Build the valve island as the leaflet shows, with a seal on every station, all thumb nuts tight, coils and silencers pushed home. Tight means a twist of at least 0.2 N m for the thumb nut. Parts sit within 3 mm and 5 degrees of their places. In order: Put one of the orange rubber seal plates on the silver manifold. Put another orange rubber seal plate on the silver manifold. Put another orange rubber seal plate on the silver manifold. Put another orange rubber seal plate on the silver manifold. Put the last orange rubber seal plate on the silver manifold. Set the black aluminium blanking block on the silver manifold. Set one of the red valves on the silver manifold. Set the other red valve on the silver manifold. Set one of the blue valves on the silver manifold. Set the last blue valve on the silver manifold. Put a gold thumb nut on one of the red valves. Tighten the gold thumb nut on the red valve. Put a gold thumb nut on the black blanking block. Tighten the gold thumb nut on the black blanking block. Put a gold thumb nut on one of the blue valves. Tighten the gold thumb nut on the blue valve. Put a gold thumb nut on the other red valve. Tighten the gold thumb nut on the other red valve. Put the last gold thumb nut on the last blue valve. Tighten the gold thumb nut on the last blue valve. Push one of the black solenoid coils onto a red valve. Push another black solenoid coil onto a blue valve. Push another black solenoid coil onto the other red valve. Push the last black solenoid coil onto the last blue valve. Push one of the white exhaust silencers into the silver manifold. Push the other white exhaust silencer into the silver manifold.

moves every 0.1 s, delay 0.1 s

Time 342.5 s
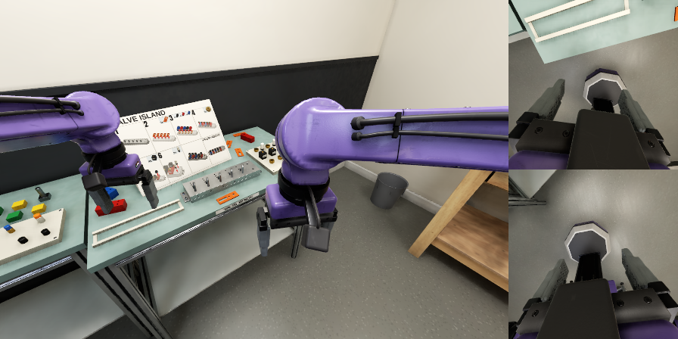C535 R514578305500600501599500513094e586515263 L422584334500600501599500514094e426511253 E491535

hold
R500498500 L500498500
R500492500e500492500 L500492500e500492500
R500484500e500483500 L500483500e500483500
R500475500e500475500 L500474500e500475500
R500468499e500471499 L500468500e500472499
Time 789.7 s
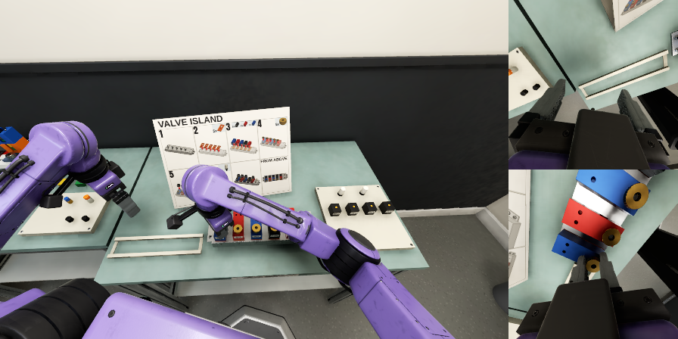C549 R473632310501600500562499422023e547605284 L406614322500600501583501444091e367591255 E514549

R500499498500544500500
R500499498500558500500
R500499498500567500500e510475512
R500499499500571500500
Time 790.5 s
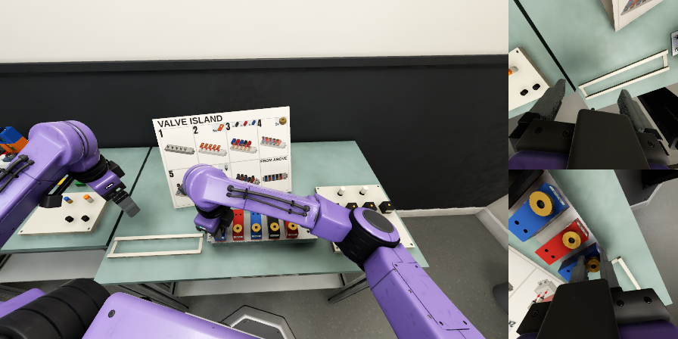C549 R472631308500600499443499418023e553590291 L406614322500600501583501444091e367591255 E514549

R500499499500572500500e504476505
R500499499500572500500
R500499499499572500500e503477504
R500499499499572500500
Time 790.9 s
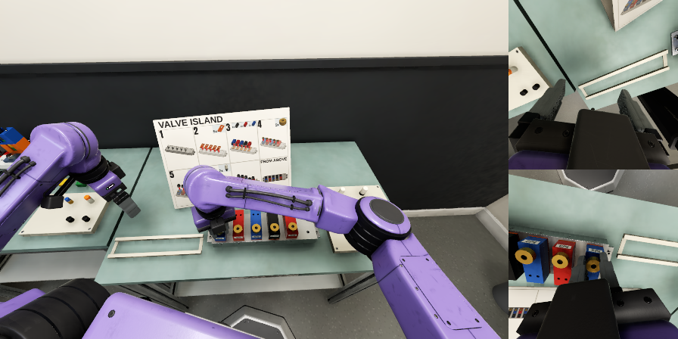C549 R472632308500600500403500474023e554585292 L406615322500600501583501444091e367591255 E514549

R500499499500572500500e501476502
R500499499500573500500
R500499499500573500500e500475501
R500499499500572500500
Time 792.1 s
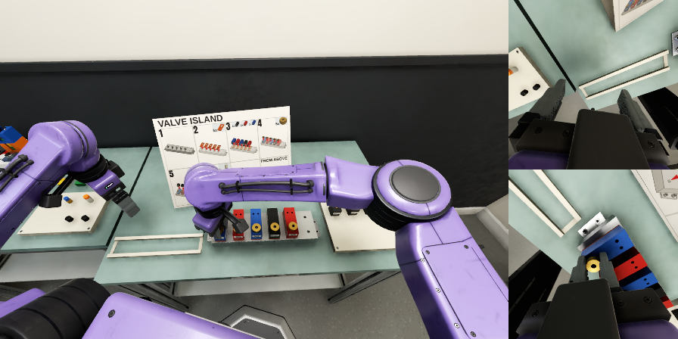C549 R471632311500600501563499578023e552558291 L406614322500600501583501444091e367591255 E514549

R500499499500572500500
R500499499500571500500e490474491
R500499498500567500500
R500499498500560500500e490478491
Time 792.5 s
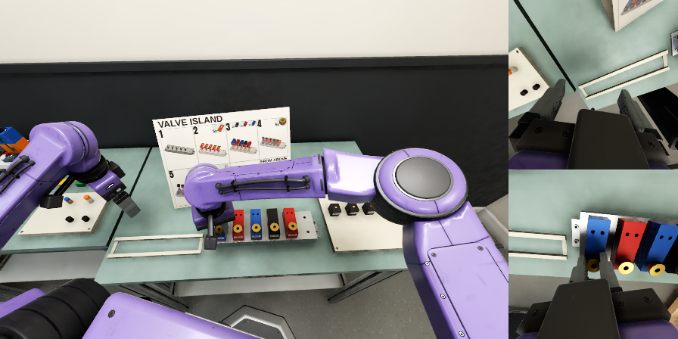C549 R472632311500600501600500510023e549550289 L406614322500600501583501444091e367591255 E514549

R500499499500551500500
R500499499500544500500
R500499499500537500500e492487493
R500499499500531500500
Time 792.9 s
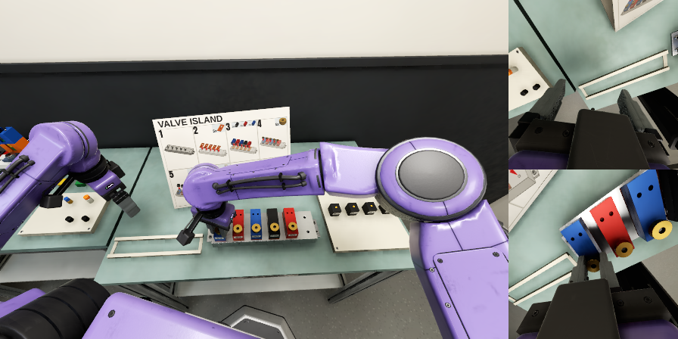C549 R473632310501600500589500454023e546544286 L406614322500600501583501444091e367591255 E514549

R500498499500526500500
R500498498500522500500
R500499498500519500500
R500499498500516500500
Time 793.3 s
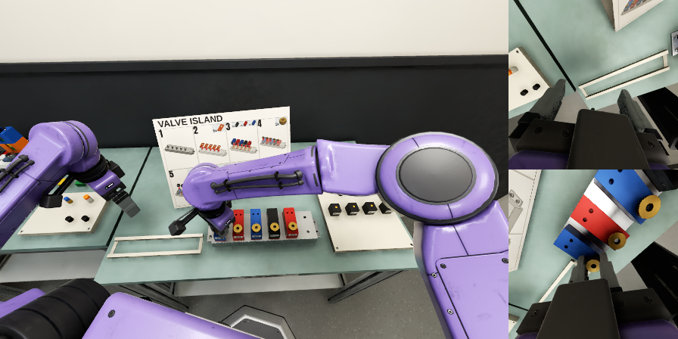C549 R473632310501600500572500431023e544541284 L406614322500600501583501444091e367591255 E514549

R500499498500514500500e497496498
R500499498500513500500
R500499498500513500500
R500499498500512500500
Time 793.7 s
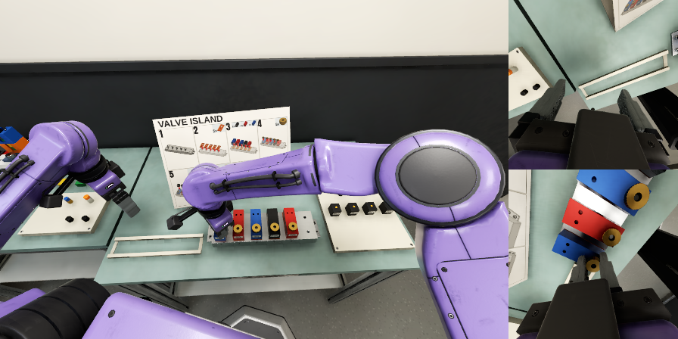C549 R473632310501600500561500420023e543540283 L406614322500600501583501444091e367591254 E514549

hold
hold
hold
hold
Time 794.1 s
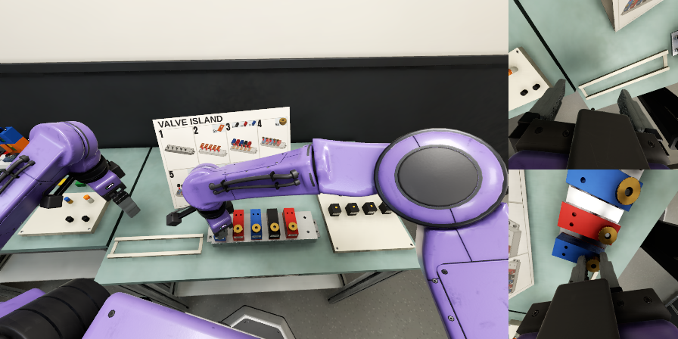C549 R473632310501600500554500416023e542539283 L406614322500600501583501444091e367591255 E514549

R500499498500504500500e501502501
R499499498500508500500
R499499498500512500500e500502501
R499499498500512500500
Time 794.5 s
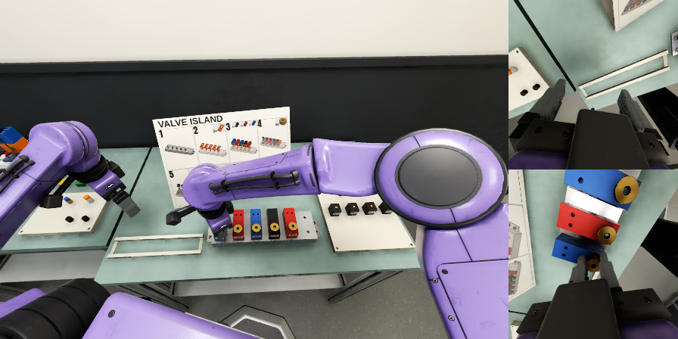C549 R473632309501600500550500413023e542539283 L406614322500600501583501444091e367591255 E514549

R499499499500509500500
hold
hold
hold
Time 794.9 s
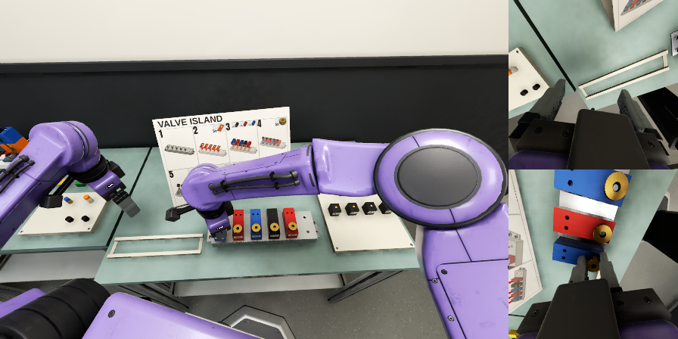C549 R473632309501600500542500409023e542539283 L406614322500600501583501444091e367591255 E514549

hold
R499499499499505500500e501501501
R499499499499510500500e501501501
R500499499500515500500e502502502
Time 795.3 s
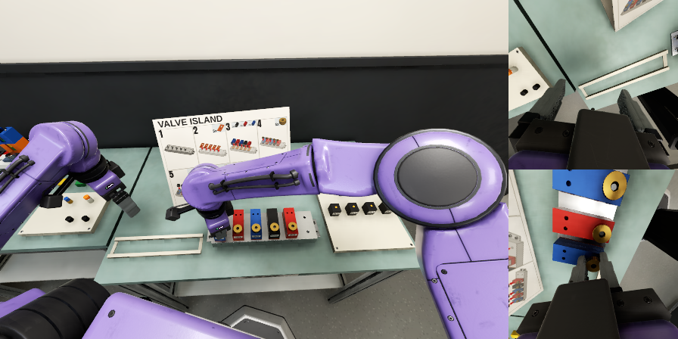C549 R473632309501600500538499407023e542539283 L406614322500600501583501444091e367591255 E514549

R500499499500515500500
R500499499500512500500
hold
hold
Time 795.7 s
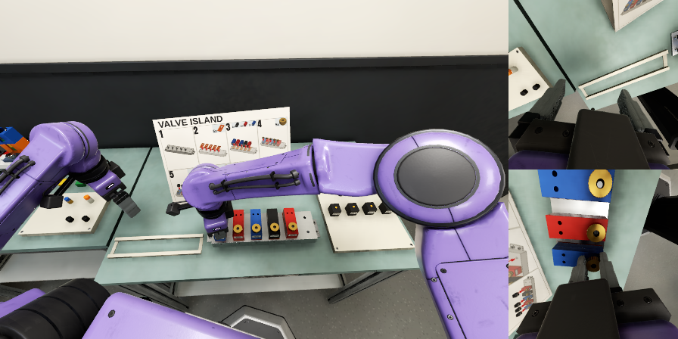C549 R473632309501600500525499403023e542539283 L406614322500600501583501444091e367591255 E514549

hold
hold
R500498499500500500515
R500498499500500500508
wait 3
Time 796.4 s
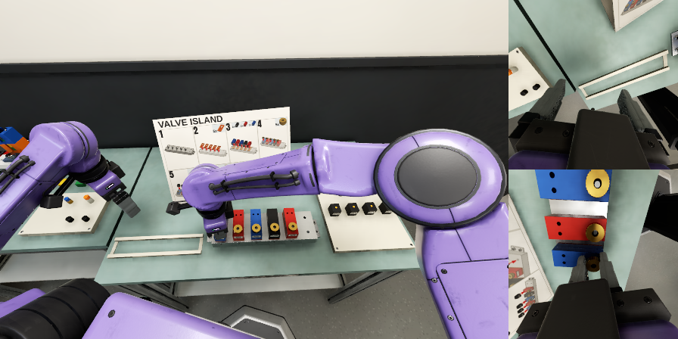C549 R473632309501600500524500403023e542539283 L406614322500600501583501444091e367591254 E514549

hold
R500499499
hold
hold
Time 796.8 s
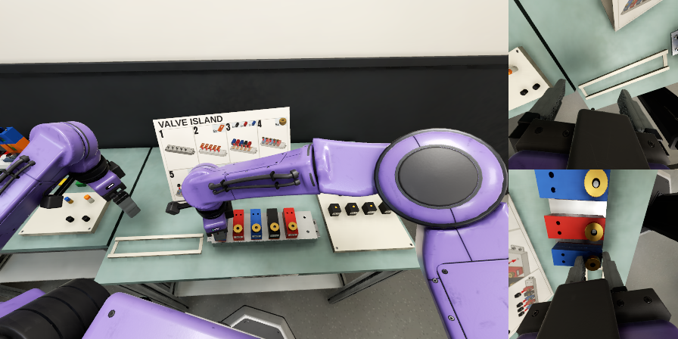C549 R473632309501600500524500403031e542539283 L406614322500600501583501444091e367591255 E514549

hold
R501499500500499500500
R501499500500491500500
R501499500500480500500e506508505
R500500500500467500500
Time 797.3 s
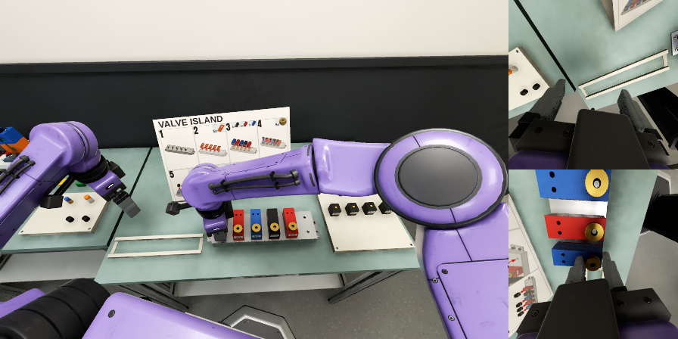C549 R473631309501600500526500403031e543539283 L406614322500600501583501444091e367591255 E514549

R500500500500457500500e511517510
R500500500500452500500
R500500500500451500500e511520511
R501500500500457500500
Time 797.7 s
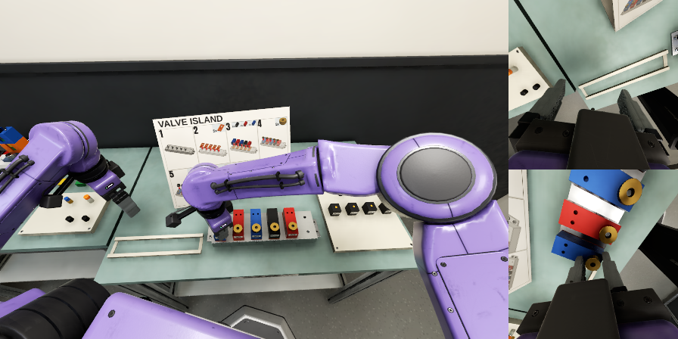C549 R473631310501600500563499422031e546543286 L406614322500600501583501444091e367591255 E514549

R500500500500465500500
R500500500500478500500
hold
hold
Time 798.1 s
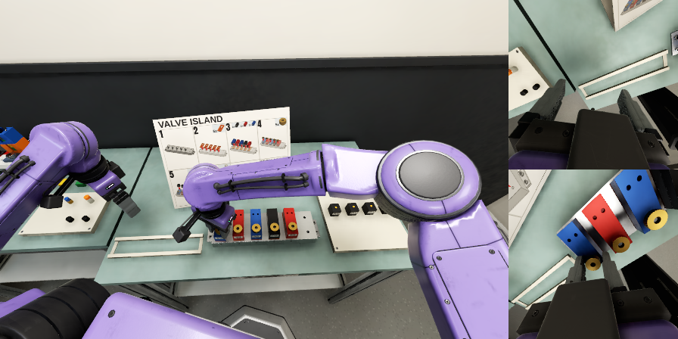C549 R473631310501600500590500457031e548548288 L406614322500600501583501444091e367591255 E514549

hold
hold
R501500500500500500469
hold
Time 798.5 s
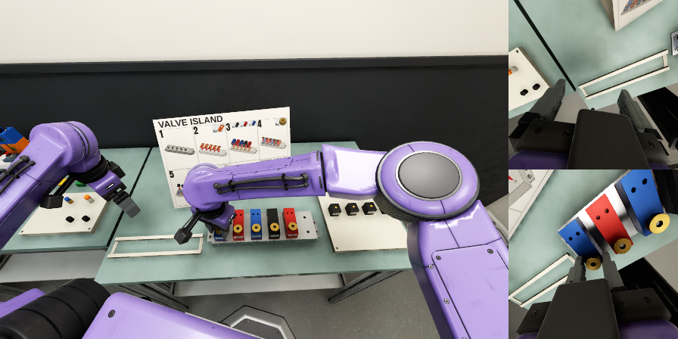C549 R473631310501600500591499458026e548549289 L406614322500600501583501444091e367591255 E514549

hold
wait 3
R501500500500504500500
R501500500500508500500
R501500500500511500500e499498499
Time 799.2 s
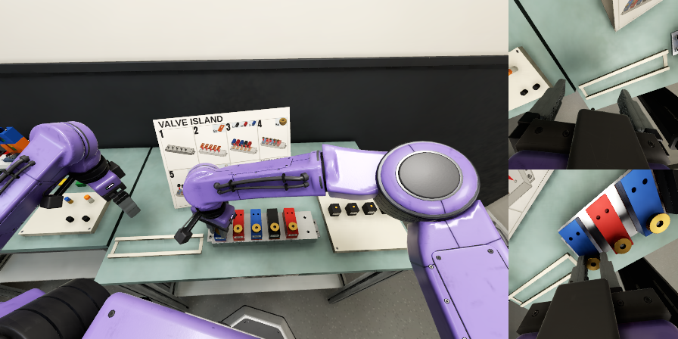C549 R473631310501600500590500457024e548548288 L406614322500600501583501444091e368591255 E514549

R501500500500512500500
R501500500500510500500
hold
hold
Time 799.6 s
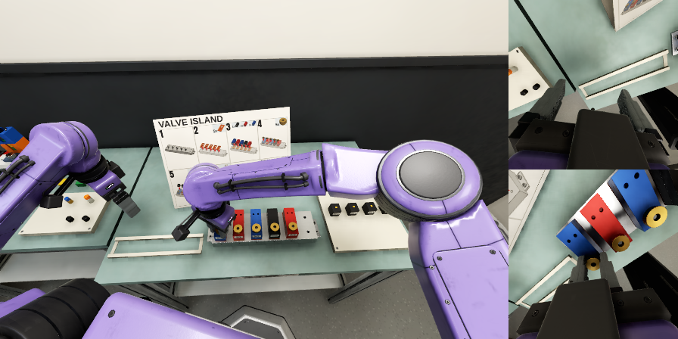C549 R473631310501600500585500447024e548547288 L406614322500600501583501444091e368591255 E514549

R501500499
hold
hold
R501500499500504500500
R501500500500508500500
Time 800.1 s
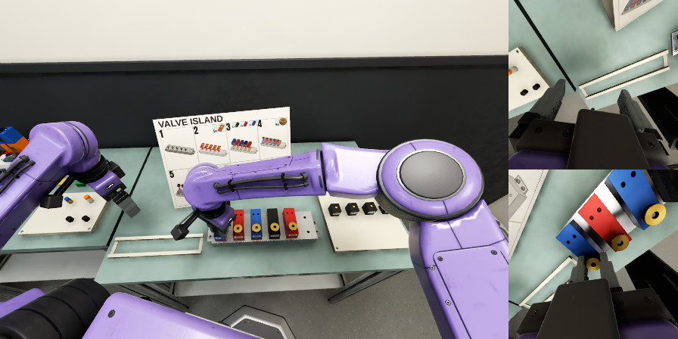C549 R473631310501600500584500446024e548547288 L406614322500600501583501444091e368591255 E514549

R501500500500511500500
R501500500500512499500
R501500500500509499500
hold
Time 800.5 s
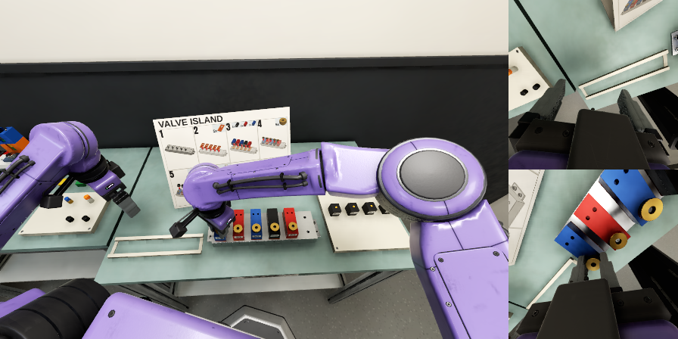C549 R473631310501600500579500439024e547546287 L406614322500600501583501444091e367591255 E514549

R501500499
hold
R501500499500501500500
hold
hold
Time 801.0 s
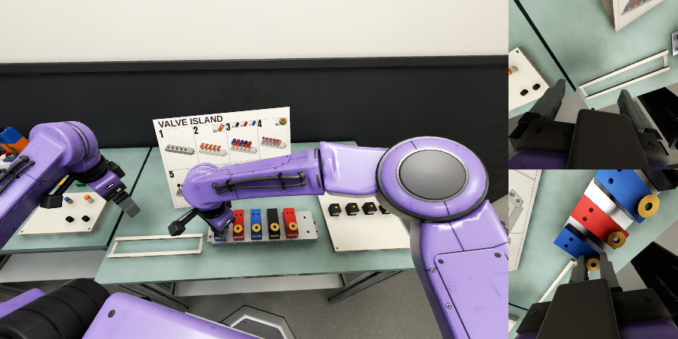C549 R473631310501600500576499435023e547545287 L406614322500600501583501444091e368591255 E514549

R501500499500504500500e501502501
R501500499500508500500
R501500499500511500500
R501500500500512500500
R501500500500510500500
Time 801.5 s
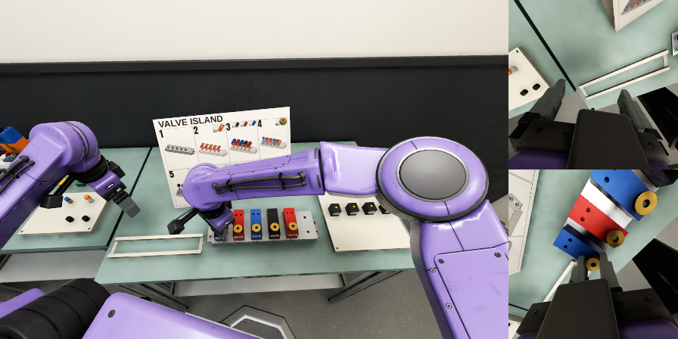C549 R473631310501600500571500430024e546545287 L406614322500600501583501444091e368591255 E514549

hold
hold
hold
hold
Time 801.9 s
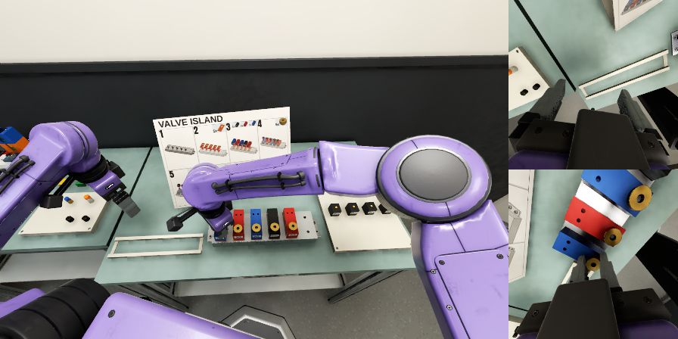C549 R473631310501600500567500425023e546544286 L406614322500600501583501444091e368591255 E514549

R501500499500501500514
R501500499500501500511
hold
hold
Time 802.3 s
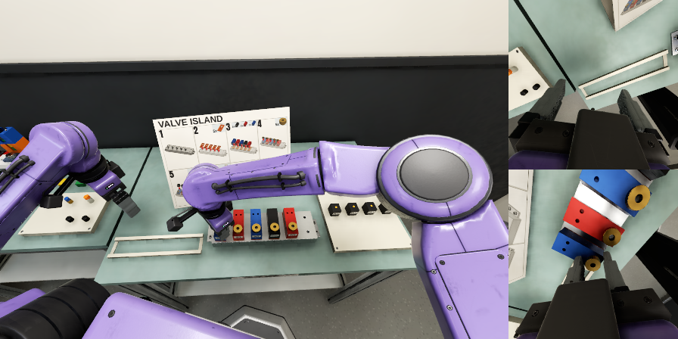C549 R473631310501600500566500425034e546544286 L406614322500600501583501444091e367591255 E514549

R500500500
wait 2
R500495500
R500489499
R500483500
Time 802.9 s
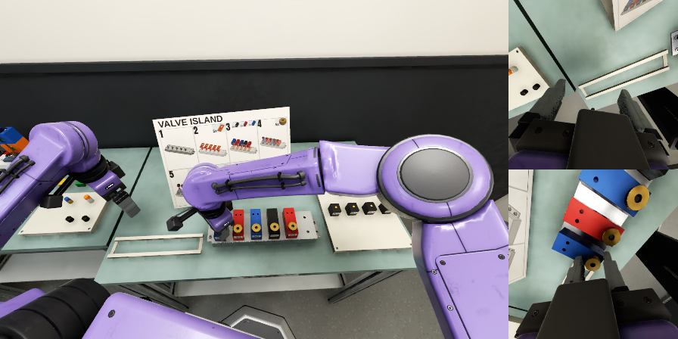C549 R473630310501600500566500425034e546543286 L406614322500600501583501444091e367591255 E514549

R501480500500499500500
R504484501500496500500
R509490502499492500500
R520495504499488500500
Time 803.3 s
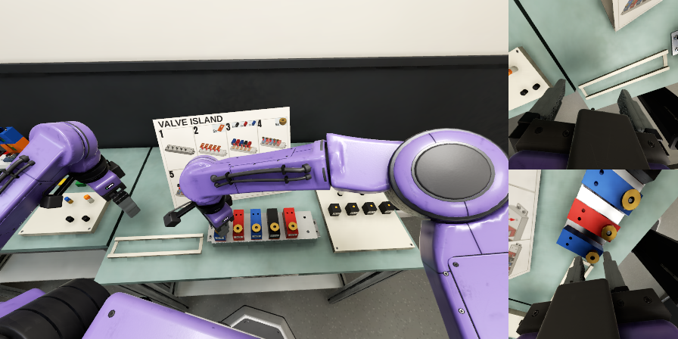C549 R474625310501600500568500427034e548541285 L406614322500600501583501444091e367591255 E514549

R531498506500486500505e530499506
R544499509500485500500
R554500511500485500500
R562501513500485500497e555503498
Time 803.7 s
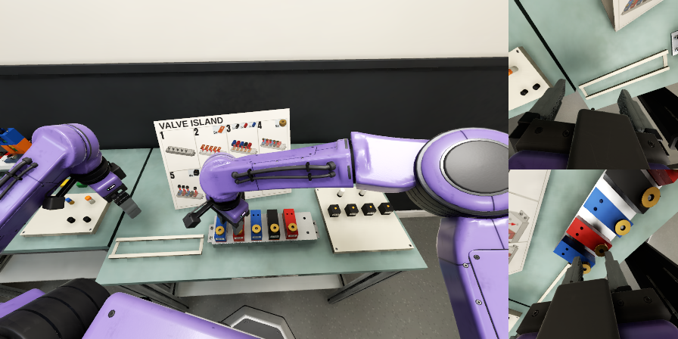C549 R484626312501600500578500437039e556542286 L406616322500600501583501444091e368592254 E514549

R567500515500485499500
R570500516500485499500e561509490
R572499516500485499500
R570499515499485499500e557512483
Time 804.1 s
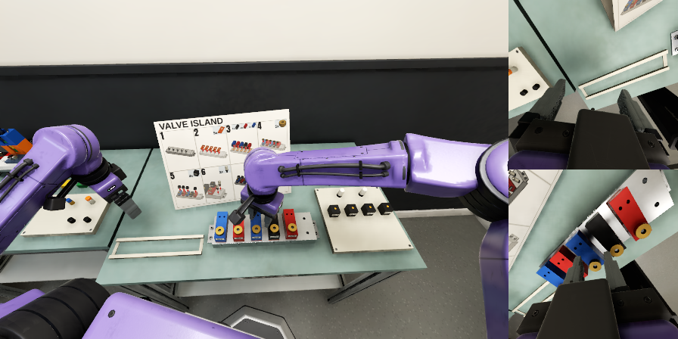C549 R508626318501600501588500453036e579544283 L406616322500600501583501444091e368592254 E514549

R567499515499485499500
R565500515499485499505
R564501517500485499500e544514479
R565503517500485500500
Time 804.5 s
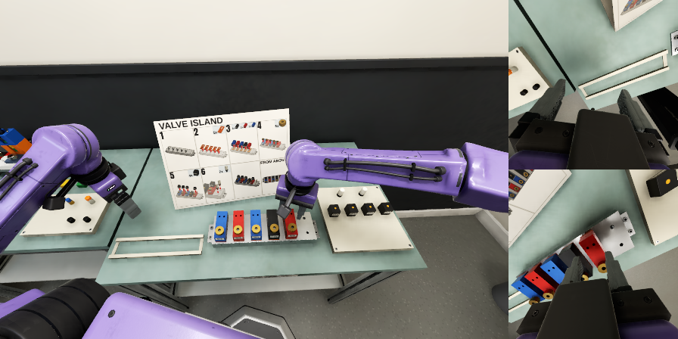C549 R529626323501600500595500469041e595547277 L406616322500600501583501444091e368592254 E514549

R565506518500485500497
R563508517500485500500e533519479
R559509516500485499500
R551510514500486499500
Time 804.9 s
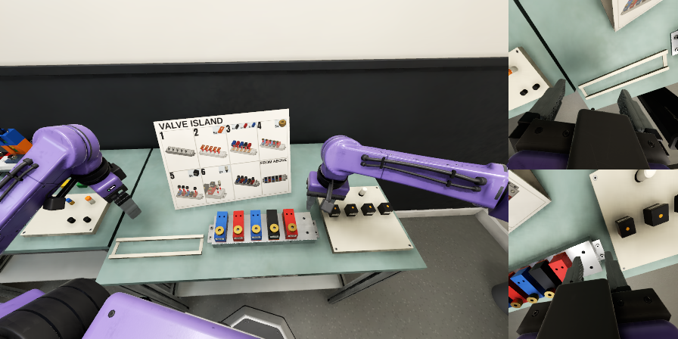C549 R547628328500600500599500483038e604552272 L406616322500600501583501444091e367592254 E514549

R543511511500486499500
R532516508500489499500e512516492
R524521506500492499500
R515525504500495500500
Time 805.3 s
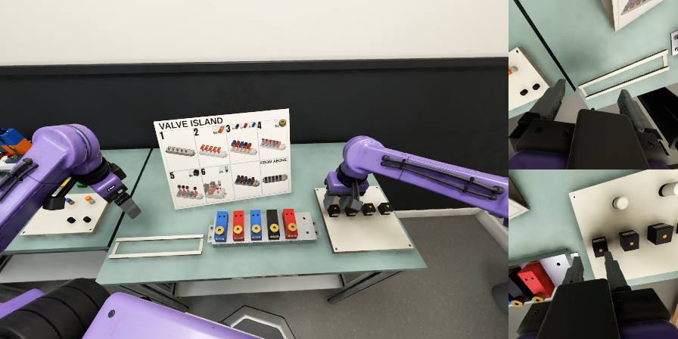C549 R560632332501600500600499498038e610557267 L406616322500600501583501444091e368592254 E514549

R509525502500497500500
R504523500
R502521500
R500517500
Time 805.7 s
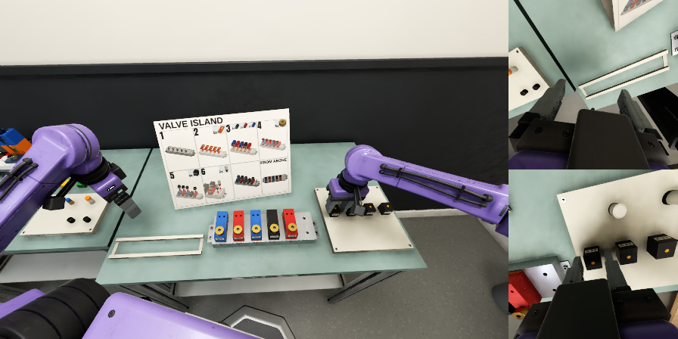C549 R563640332500600500600500501038e611562267 L406616322500600501583501444091e368592254 E514549

R500513500
R500509499
R500505500e501506500
R500503500
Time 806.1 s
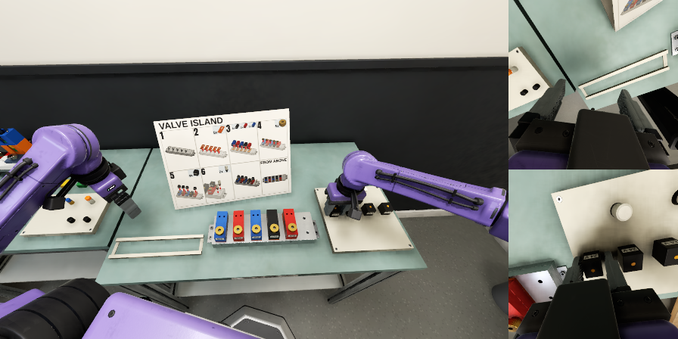C549 R563644332501600500600499501038e611563268 L406616322500600501583501444091e368592254 E514549

hold
hold
hold
hold
R500500500500500500462
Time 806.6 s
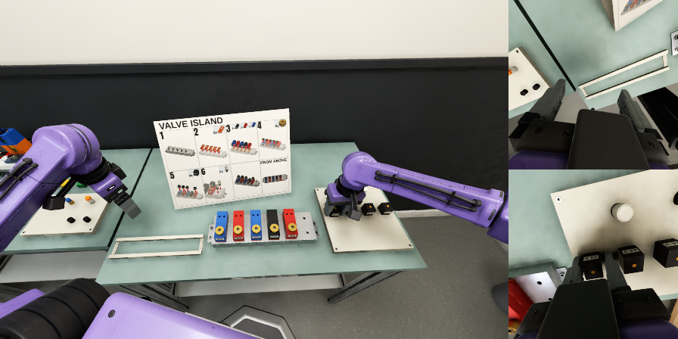C549 R563644332501600500600499501038e611564268 L406616322500600501583501444091e368592254 E514549

hold
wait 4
R500499499
R500497499
R500493500
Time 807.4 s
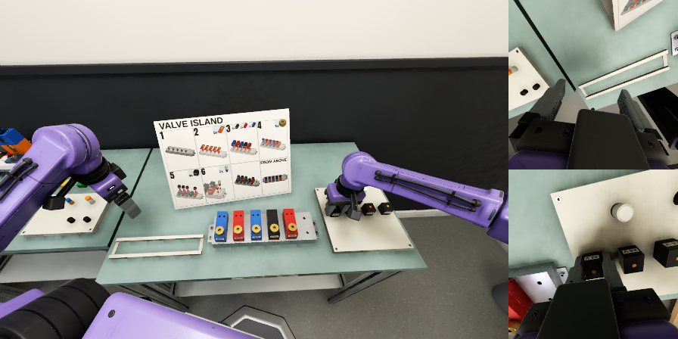C549 R563644332501600500600499501031e611564268 L406616322500600501583501444091e368592254 E514549

R500488500
R500481501
R499474501
R495470500
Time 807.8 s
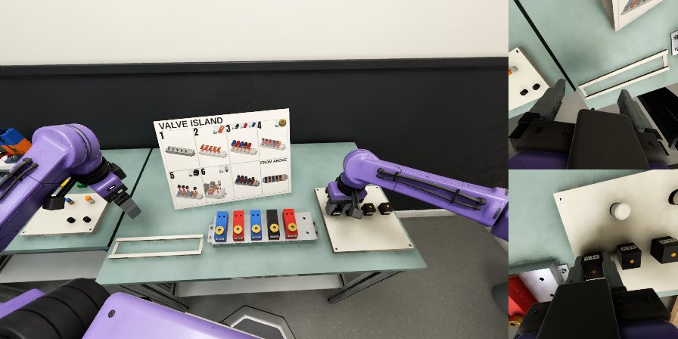C549 R563640332501600501600499501031e612562267 L406616322500600501583501444091e368592254 E514549

R489469497e498486499
R474470494
R459472491500501500500
R448477489e478483517
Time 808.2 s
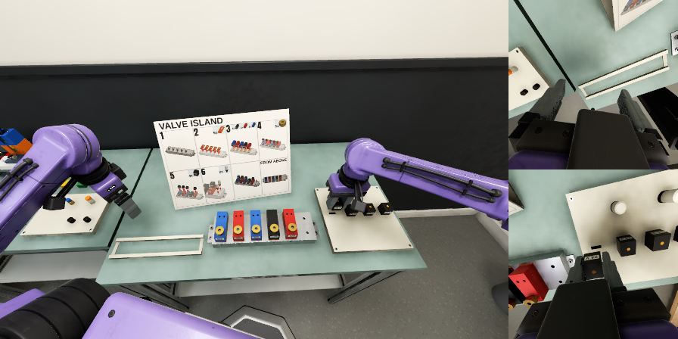C549 R558631331500600501600499501031e609557268 L406616322500600501583501444091e367592254 E514549

R443484488
R440491488
R440495490e467491524
R445498490
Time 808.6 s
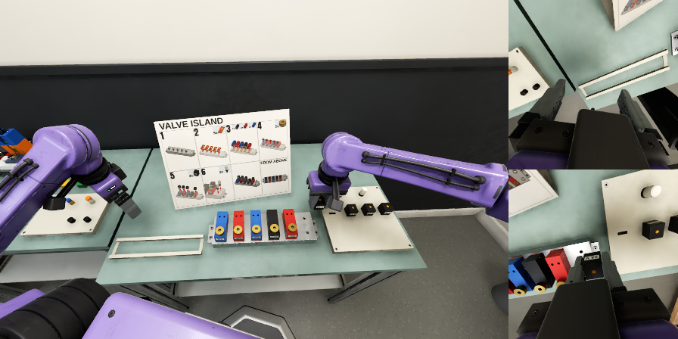C549 R540626328501600501600499500031e600552275 L406616322500600501583501444091e368592254 E514549

R454500492
R468503494
R480505497
R490506499
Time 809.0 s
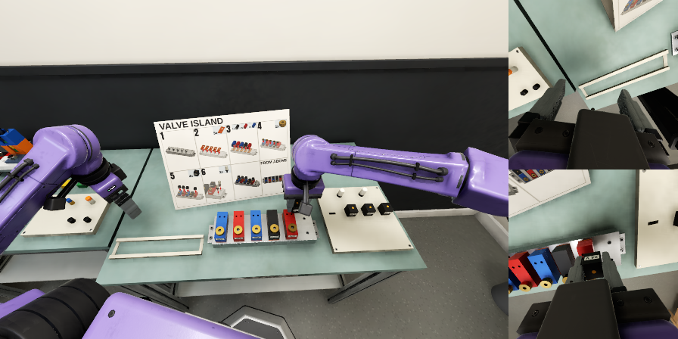C549 R527626326501600500600499500031e594551279 L406616322500600501583501444091e368592254 E514549

R496506499
hold
R500502499
hold
